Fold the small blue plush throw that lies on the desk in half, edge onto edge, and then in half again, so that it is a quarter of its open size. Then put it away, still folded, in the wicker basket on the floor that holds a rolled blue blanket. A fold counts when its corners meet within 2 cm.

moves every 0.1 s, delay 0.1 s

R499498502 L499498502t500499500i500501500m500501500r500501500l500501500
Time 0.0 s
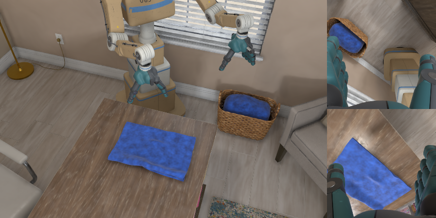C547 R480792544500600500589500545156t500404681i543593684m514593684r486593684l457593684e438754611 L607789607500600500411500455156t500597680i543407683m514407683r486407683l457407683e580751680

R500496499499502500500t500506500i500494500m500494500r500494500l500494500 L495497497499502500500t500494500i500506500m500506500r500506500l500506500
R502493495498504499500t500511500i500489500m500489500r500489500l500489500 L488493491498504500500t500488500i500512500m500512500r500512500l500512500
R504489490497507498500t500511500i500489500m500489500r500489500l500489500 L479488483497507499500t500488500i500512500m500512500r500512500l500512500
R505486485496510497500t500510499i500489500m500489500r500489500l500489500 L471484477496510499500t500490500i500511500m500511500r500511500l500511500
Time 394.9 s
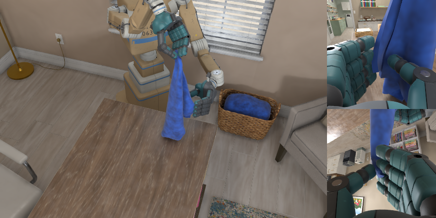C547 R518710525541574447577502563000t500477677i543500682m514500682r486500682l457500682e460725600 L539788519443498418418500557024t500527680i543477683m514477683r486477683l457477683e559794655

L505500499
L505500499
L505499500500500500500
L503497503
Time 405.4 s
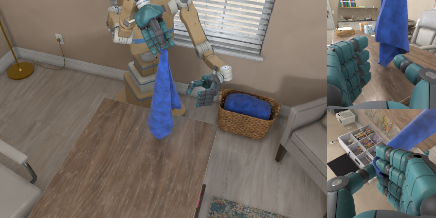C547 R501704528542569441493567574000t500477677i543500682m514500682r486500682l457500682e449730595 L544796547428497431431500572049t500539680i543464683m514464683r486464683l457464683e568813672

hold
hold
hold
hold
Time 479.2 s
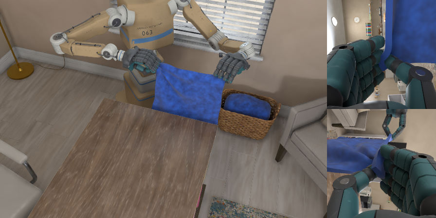C547 R490776581594514469513401496000t500486680i543508683m514508683r486508683l457508683e351772633 L580772555440506420503600504000t500517680i543496683m514496683r486496683l457496683e591800679

hold
hold
hold
hold
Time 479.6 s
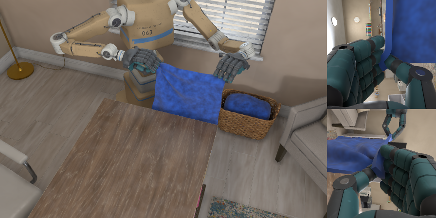C547 R490776581594514469513401496000t500486680i543508683m514508683r486508683l457508683e351772633 L580772555440506420503600504000t500517680i543496683m514496683r486496683l457496683e591800679

hold
hold
hold
hold
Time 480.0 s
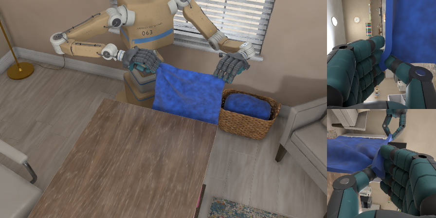C547 R490776581594514469513401496000t500486680i543508683m514508683r486508683l457508683e351772633 L580772555440506420503600504000t500517680i543496683m514496683r486496683l457496683e591800679

hold
hold
hold
hold
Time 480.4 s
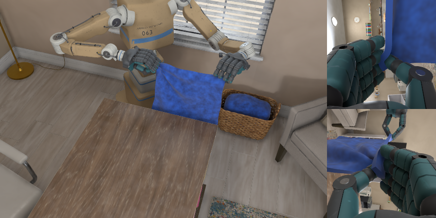C547 R490776581594514469513401496000t500486680i543508683m514508683r486508683l457508683e351772633 L580772555440506420503600504000t500517680i543496683m514496683r486496683l457496683e591800679

R495497496500503500500 L497498494500498500500
R492496488500506500500 L494497486500496500500
R489495482500508500500 L490495479500494500500
R488494479499511500500 L489495476500493500500
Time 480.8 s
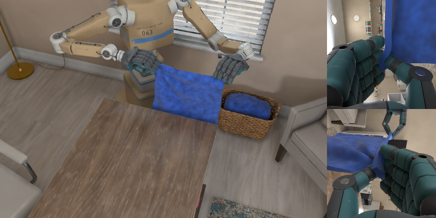C547 R488776577592514464513401495000t500486680i543508683m514508683r486508683l457508683e350770633 L578771551443506418503600505000t500517680i543496683m514496683r486496683l457496683e587800675

R487494478499514500500 L489495475500492500500
R487493478500516499500 L489496474500492500500
R486493477500518499500 L489495474500492499500
R487493476499520500500 L489496473500492499500
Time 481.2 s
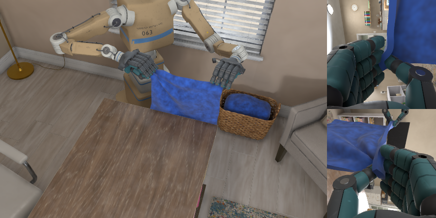C547 R483774565583514446512401492000t500486680i543508683m514508683r486508683l457508683e352776631 L573770538452506412503600505000t500517680i543496683m514496683r486496683l457496683e580798668

R488494476499521500500 L489495473500491500500
R489495476500521500500 L489496473501491500500
R491495476500521500500 L489495473500490500500
R492495476500520500500 L490495474500490500500
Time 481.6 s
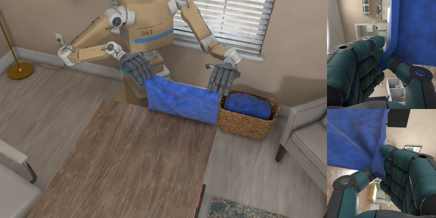C547 R478773552562514423509401489000t500486680i543508683m514508683r486508683l457508683e368801625 L568769525463507407503600507000t500517680i543496683m514496683r486496683l457496683e572794661

R493496478500518500500 L491496476501491499500
R494496481500516500500 L492494479501491499500
R495497485500513500500 L493495484500492500500
R497498488500511500500 L494496488500494500500
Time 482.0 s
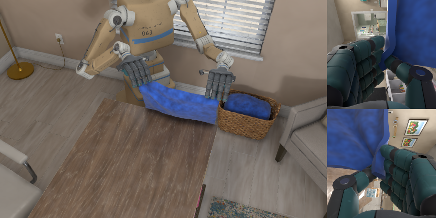C547 R474771542541514410505401487000t500486680i543508683m514508683r486508683l457508683e390817621 L564768514475508403502600508000t500517680i543496683m514496683r486496683l457496683e564789655

R497497490499509501500 L496496490500494500500
R498497490499508501500 L496496490500494500500
R497497490500508500500 L496497491500495500500
R498497491500508500500 L496497492500496500500
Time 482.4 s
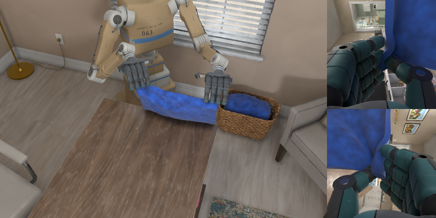C547 R472771536529514405504401487000t500486680i543508683m514508683r486508683l457508683e403822620 L563767508483508402501600508000t500517680i543496683m514496683r486496683l457496683e560785652

R499497495 L497497497
hold
L499497504500499500500
L499497504
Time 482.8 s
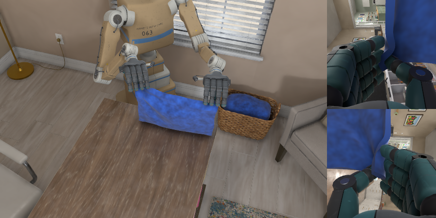C547 R472771534524514404504401487000t500486680i543508683m514508683r486508683l457508683e407823619 L562767505486509401501600508000t500517680i543496683m514496683r486496683l457496683e558783651

hold
R500498502500501500500
hold
L500497505
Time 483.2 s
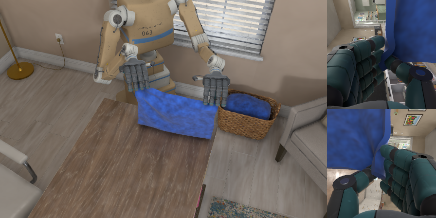C547 R472771534523514404503401487000t500486680i543508683m514508683r486508683l457508683e409824620 L562767505486509401501600509000t500517680i543496683m514496683r486496683l457496683e558783651

hold
hold
hold
hold
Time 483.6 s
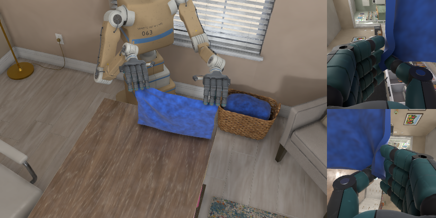C547 R472771534523514404503401487000t500486680i543508683m514508683r486508683l457508683e408824620 L562767506486509401501600509000t500517680i543496683m514496683r486496683l457496683e558784651

hold
hold
hold
hold
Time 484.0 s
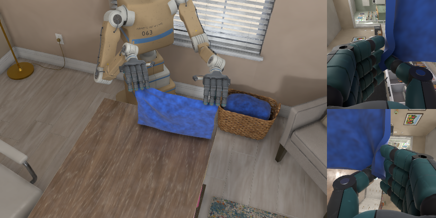C547 R472771534523514404503401487000t500486680i543508683m514508683r486508683l457508683e409824620 L562767506486509401501600509000t500517680i543496683m514496683r486496683l457496683e558784651

hold
hold
L499498504
hold
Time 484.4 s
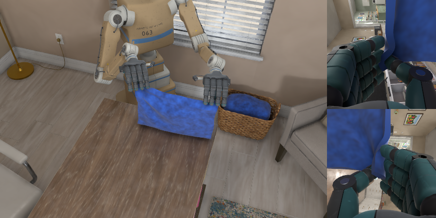C547 R472771534523514404503401487000t500486680i543508683m514508683r486508683l457508683e409824620 L562767506486509401501600509000t500517680i543496683m514496683r486496683l457496683e558784651

hold
hold
hold
hold
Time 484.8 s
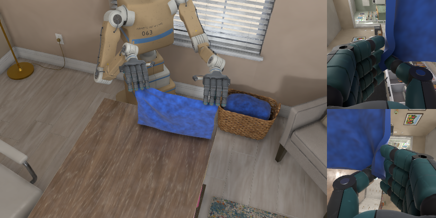C547 R472771534523514404503401487000t500486680i543508683m514508683r486508683l457508683e409824620 L562767506486509401501600509000t500517680i543496683m514496683r486496683l457496683e558784651

R500505500 L499505503501499499500
R500513499501501500500 L498512502502498499500
R499520499502502500500 L498519502502498500500
R500522500502502501500 L498522502502497500500
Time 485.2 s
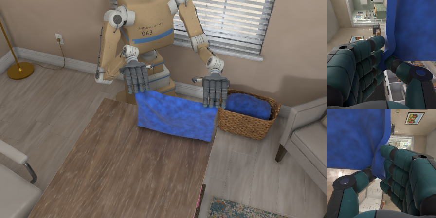C547 R471777533522515404503401485000t500486680i543508683m514508683r486508683l457508683e410827623 L562772505489511401502599511000t500517680i543496683m514496683r486496683l457496683e557785651

R500525500 L499525502502497500500
R500525500501501500500 L499524502502497500500
R500526502 L499525504
R501525504 L499525506501499500500
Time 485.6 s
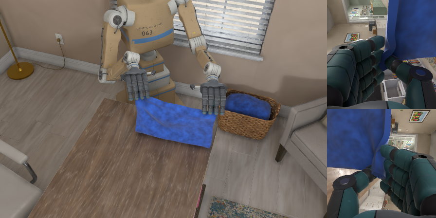C547 R471788533520517404503402483000t500486680i543508683m514508683r486508683l457508683e412835632 L561784505492514401501599514000t500517680i543496683m514496683r486496683l457496683e554790652

R502524507500499500500 L501524509
R503523510500498500500 L502522512500502500500
R504520515500497500500 L504520517500505500500
R505517519500495500500 L507517521500508500500
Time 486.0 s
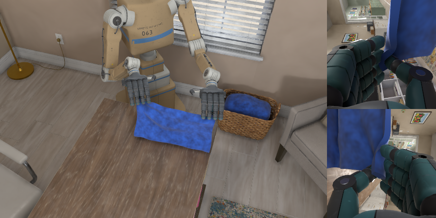C547 R472799536523517404504402483000t500486680i543508683m514508683r486508683l457508683e414841644 L563796508490515402502599514000t500517680i543496683m514496683r486496683l457496683e555797656

R506513521500494500500 L508513524500509500500
R506512522500494500500 L507511526500510500500
R507512522500493500500 L506511525499510500500
R507513522500492500500 L507512525499509500500
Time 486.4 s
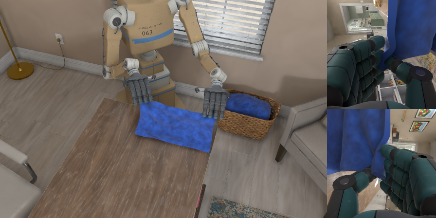C547 R475806546531517407505401484000t500486680i543508683m514508683r486508683l457508683e413845656 L566802518476514404504599514000t500517680i543496683m514496683r486496683l457496683e562805662

R506513521500491500500 L507512524500509500500
R505513520500491500500 L506512524500508500500
R505512519500492500500 L506511522500507500500
R505511518500493500500 L506511521500507500500
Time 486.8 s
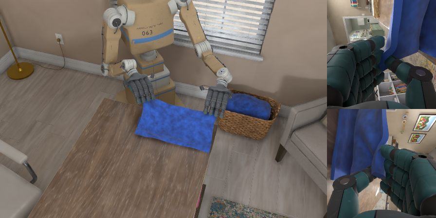C547 R478812554542517411507401485000t500486680i543508683m514508683r486508683l457508683e408847667 L569809527466515407505599514000t500517680i543496683m514496683r486496683l457496683e567810668

R505508515500493500500 L505508517500506500500
R503506511500495500500 L504505513500504500500
R501503506500497500500 L501502508
L500499504
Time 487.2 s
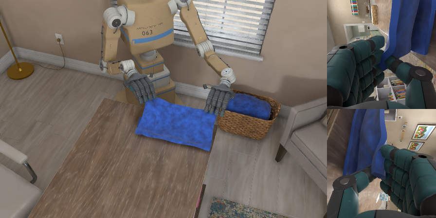C547 R479815559548517414508401485000t500487680i543508683m514508683r486508683l457508683e405847672 L571812533461514409506599513000t500517680i543496683m514496683r486496683l457496683e570811671

hold
hold
hold
hold
R501498501 L499498501
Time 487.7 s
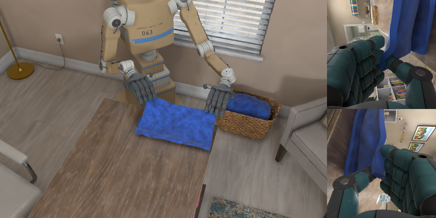C547 R479815559549517414508401485000t500487680i543508683m514508683r486508683l457508683e405847672 L571812533460515409506599513000t500517680i543496683m514496683r486496683l457496683e570811671

R501499500
R501499500
L500498501
hold
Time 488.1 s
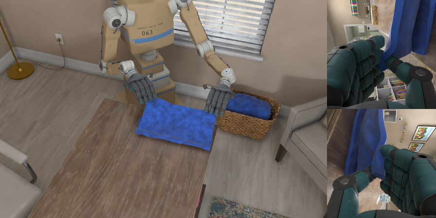C547 R480816558549517414508401485000t500487680i543508683m514508683r486508683l457508683e405847671 L570812532460515409506599513000t500517680i543496683m514496683r486496683l457496683e570811671

hold
hold
R499491499 L499491501
R499483497499500500500 L499483500499499501500
R498477495498500499500 L498476498498498501500
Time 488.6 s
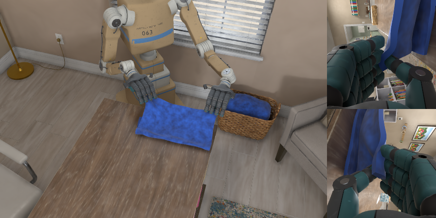C547 R479813558549517414508401486000t500487680i543508683m514508683r486508683l457508683e403846668 L570810532461514409506599513000t500517680i543496683m514496683r486496683l457496683e570810670

R497475494498500499500 L498475497499497500500
R497471493497500499500 L497470496499496500500
R497468493497500498500 L497468496498496501500
R497467493497500498500 L497467496498496501500
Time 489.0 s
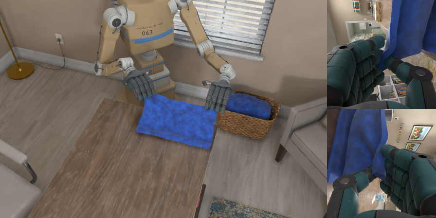C547 R478803554549513414507401489000t500487680i543508683m514508683r486508683l457508683e396841655 L569799529465512407504599511000t500517680i543496683m514496683r486496683l457496683e569809669

R497466493496500498500 L498466497498497500500
R498466493496499498500 L498465498498497500500
R498466495495498498500 L499465499
R498467497495496497500 L500465500
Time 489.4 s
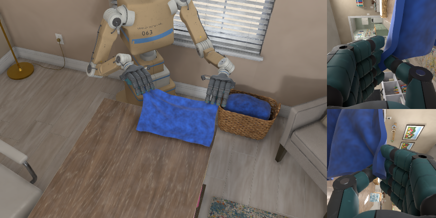C547 R477789551551507414504400494000t500487680i543508683m514508683r486508683l457508683e386831642 L569785527469510405503599509000t500517680i543496683m514496683r486496683l457496683e569805666

R499467498495494496500 L501465502499500500500
R499468499494493496500 L501465503499501500500
R499469500493492496500 L501464504499502501500
R499469502493492495500 L502464506499503501500
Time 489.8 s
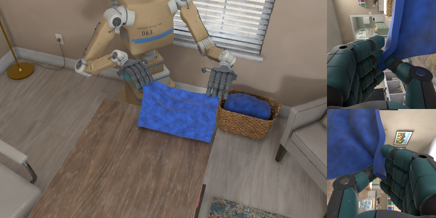C547 R477775549559498419498400501000t500487680i543508683m514508683r486508683l457508683e371814633 L569771527469509406503600509000t500517680i543496683m514496683r486496683l457496683e572798663

R500469504494491495500 L502465507499503500500
R501469508494489495500 L504466509500504500500
R501470512493487495500 L505467512500505500500
R503474518494485495500 L506471516499505500500
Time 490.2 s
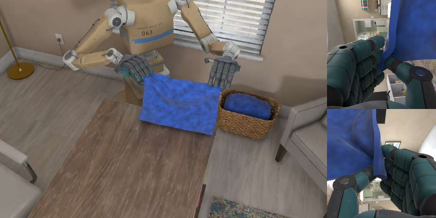C547 R478762551570487430490401509000t500487680i543508683m514508683r486508683l457508683e359795631 L570756530463509407503600508000t500517680i543496683m514496683r486496683l457496683e577789662

R505478522495485495500 L506476518499506500500
R505484523497487495500 L507481518500506500500
R504488521498490496500 L506486517500506500500
R502490518498492498500 L505490514500505500500
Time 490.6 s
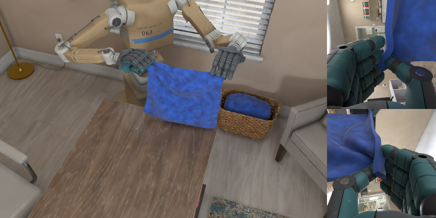C547 R482755560582478447481402512000t500487680i543508683m514508683r486508683l457508683e355785631 L573748536456509411504600508000t500517680i543496683m514496683r486496683l457496683e583785664

R501492516498493498500 L504492512500504500500
R501494514499495498500 L503494511499503500500
R500496513499496499500 L504495511499503500500
R500496513499496499500 L504497510500503500500
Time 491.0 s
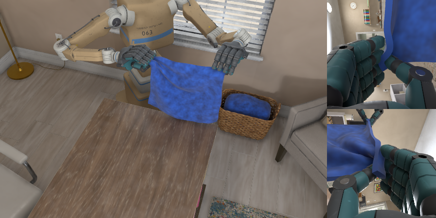C547 R484753565585475454478403512000t500487680i543508683m514508683r486508683l457508683e354783632 L574745541451509413505600507000t500517680i543496683m514496683r486496683l457496683e586784666

R500497512500496499500 L504497511500503500500
R501497512500497499500 L504498511500503500500
R501496511499497500500 L504498510500503500500
R499496508 L502498507
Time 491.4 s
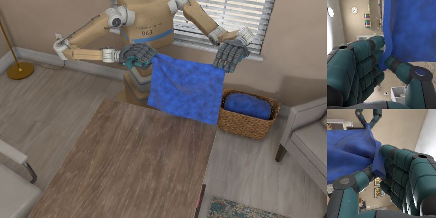C547 R485752570587474459477403511000t500487680i543508683m514508683r486508683l457508683e354783632 L576745545447509416505600507000t500517680i543496683m514496683r486496683l457496683e589783667

hold
hold
hold
hold
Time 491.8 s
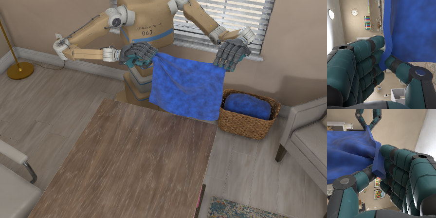C547 R486752571588474460477403511000t500487680i543508683m514508683r486508683l457508683e353783632 L576745546446509416505600507000t500517680i543496683m514496683r486496683l457496683e589783668

hold
hold
L501499502
hold
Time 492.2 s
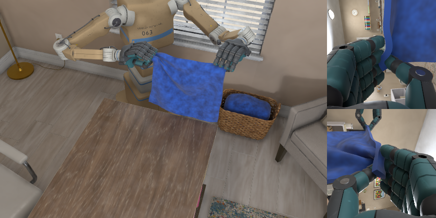C547 R486752571588474460477403511000t500487680i543508683m514508683r486508683l457508683e353783632 L576745546446509416505600507000t500517680i543496683m514496683r486496683l457496683e589783668

hold
hold
hold
hold
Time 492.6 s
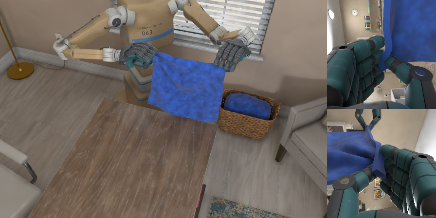C547 R486752571588474460477403511000t500487680i543508683m514508683r486508683l457508683e353783632 L576745546446509416505600507000t500517680i543496683m514496683r486496683l457496683e589783668

hold
hold
hold
hold
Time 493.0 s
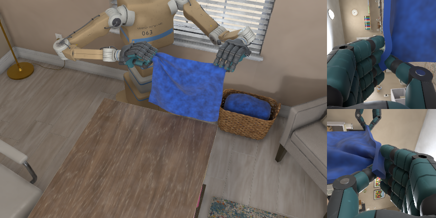C547 R486752571588474460477403511000t500487680i543508683m514508683r486508683l457508683e353783632 L576745546446509416505600507000t500517680i543496683m514496683r486496683l457496683e589783668

hold
hold
hold
hold
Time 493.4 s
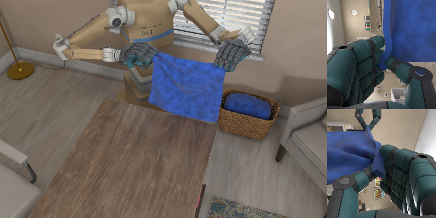C547 R486752571588474460477403511000t500487680i543508683m514508683r486508683l457508683e353783632 L576745546446509416505600507000t500517680i543496683m514496683r486496683l457496683e589783668

hold
hold
R496498504501502501500 L501497502500501500500
R495498504501503503500 L502497503500502500500
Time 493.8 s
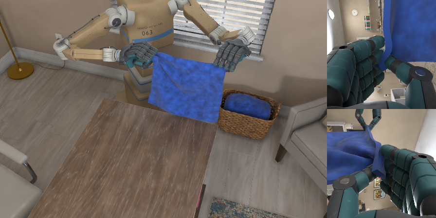C547 R485752571588475459477403511000t500487680i543508683m514508683r486508683l457508683e353781632 L576745545446509417505600508000t500517680i543496683m514496683r486496683l457496683e589782668

R494498505501504503500 L503496503500502500500
R494498505502505503500 L503497503500502500500
R494498505502505504500 L502497503500502500500
R494498504501504503500 L502498503500502500500
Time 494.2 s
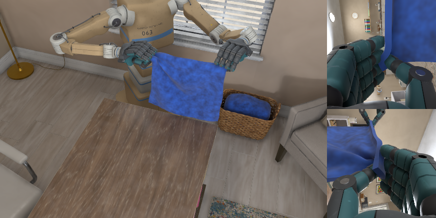C547 R484753572586481452483402509000t500487680i543508683m514508683r486508683l457508683e350768633 L577744546443509419505600508000t500517680i543496683m514496683r486496683l457496683e590780667

R496498504501502502500
L501498502
L501498501499500500500
hold
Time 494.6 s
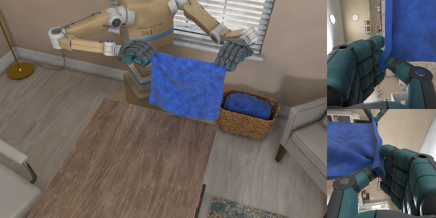C547 R484753572585483450485401509000t500487680i543508683m514508683r486508683l457508683e350764633 L578744546442509419505600507000t500517680i543496683m514496683r486496683l457496683e590779667

L500498502
hold
hold
hold
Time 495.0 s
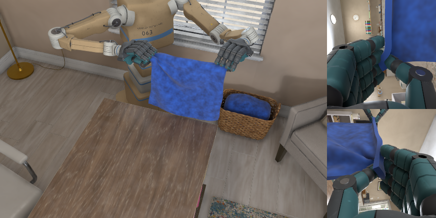C547 R484753572585483450485401509000t500487680i543508683m514508683r486508683l457508683e350764633 L577744546442509419505600507000t500517680i543496683m514496683r486496683l457496683e590779667

hold
hold
R498504507499497499500 L502503507501501500500
R499511510498494497500 L502507511501502499500
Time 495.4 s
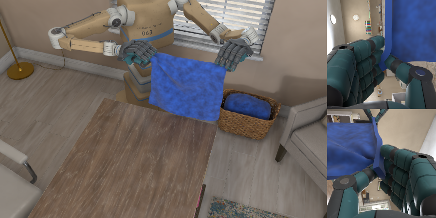C547 R484754573586482452484402509000t500487680i543508683m514508683r486508683l457508683e350766633 L578745547441509420506600507000t500517680i543496683m514496683r486496683l457496683e590779667

R499516510498494497500 L502512511501502499500
R499519508499495498500 L502515508
R498520504500497500500 L501517504
R496520500500500501500 L500517500500499500500
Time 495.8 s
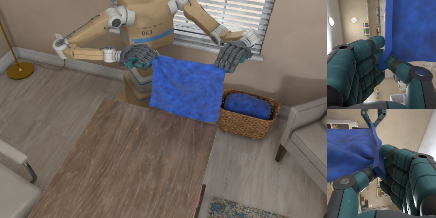C547 R485762575588478457481402509000t500487680i543508683m514508683r486508683l457508683e352788637 L578751549440511421506599508000t500517680i543496683m514496683r486496683l457496683e591784670

R494515494501504502500 L497514493500497500500
R492510488502508503500 L494511487500495500500
R490506485502510504500 L492506482500493500500
R489502484502511504500 L491503481500492500500
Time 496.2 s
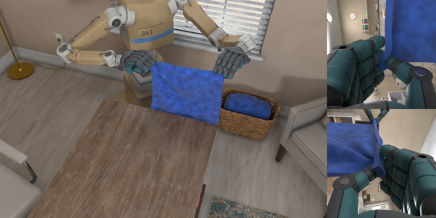C547 R483768569584482448485402509000t500487680i543508683m514508683r486508683l457508683e354796639 L576757543445511417506599509000t500517680i543496683m514496683r486496683l457496683e587788668

R489500483502512503500 L491501481500492500500
R489501483502513503500 L492502481499493500500
R490502483502513503500 L492503480499493499500
R492503484503513503500 L493505480500492499500
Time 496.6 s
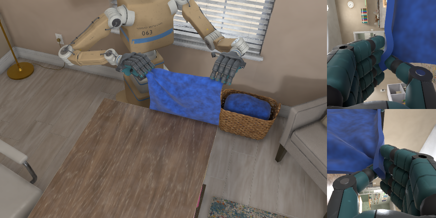C547 R479770560573488433491401508000t500487680i543508683m514508683r486508683l457508683e358801637 L572759534455511411505599509000t500517680i543496683m514496683r486496683l457496683e580789663

R493506484504513503500 L493506481500492500500
R494508484504513503500 L493508483500493500500
R494509484504513503500 L494510484500493500500
R495511485503512503500 L494512484499493500500
